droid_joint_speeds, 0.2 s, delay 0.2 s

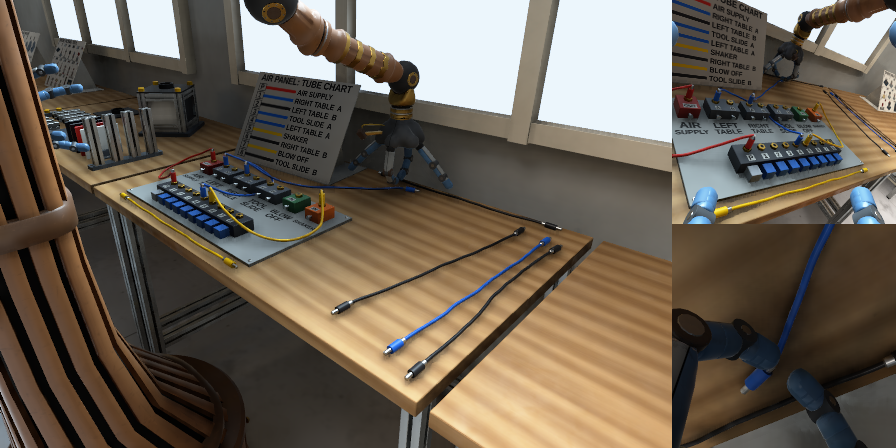R joints -17 45 59 33 -42 -67 -28, 774 -231 26, 0 0 -100, 96 26 0, 16, tips 0 -18 163, 146 0 157, 0 18 163, -146 0 158. L joints 13 -56 33 98 126 -90 33, 123 297 244, 84 -55 1, -19 -26 95, 195, tips 0 110 179, 110 0 179, 0 -109 179, -109 0 179. Torso joints 622. Camera -220 -1006 505, 63 64 -44, 72 -70 0

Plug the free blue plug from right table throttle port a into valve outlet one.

[0.24, 0.10, -0.09, -0.43, -0.12, 0.20, 0.14, 0.92, 0.000, 0.000, 0.000, 0.000, 0.000, 0.000, 0.000, 0.000, 0.000, 0.000, 0.000, 0.000, 0.00, 0.00, 0.00, 0.00, 0.00, 0.00, 0.00, 0.00, 0.000, 0.000, 0.000, 0.000, 0.000, 0.000, 0.000, 0.000, 0.000, 0.000, 0.000, 0.000, 0.000]
